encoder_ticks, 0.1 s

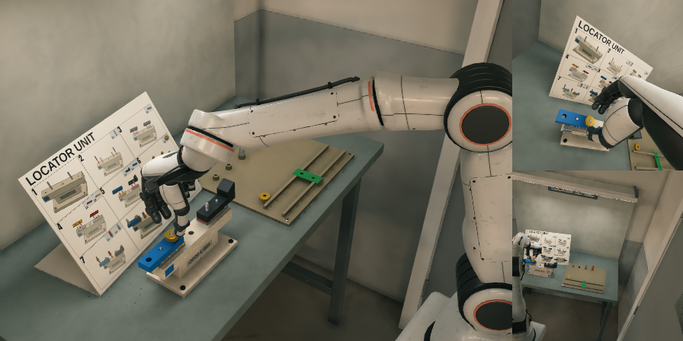R joints -27 10 101 -44 49 40, 641 225 157, 0 0 -100, 99 -15 0, 43, tips 21 34 176, 33 98 178, 9 99 178, -14 57 94, -31 55 85. Torso joints 455. Camera -33 748 882, 52 -62 -58, -76 -65 0
1746,2162,3193,1550,2607,2509,43,21,34,176,33,98,178,9,99,178,-14,57,94,-31,55,85,455

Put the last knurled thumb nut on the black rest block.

1782,2133,3193,1618,2594,2389,35,22,38,176,33,96,178,9,97,178,-14,57,93,-30,56,84,455
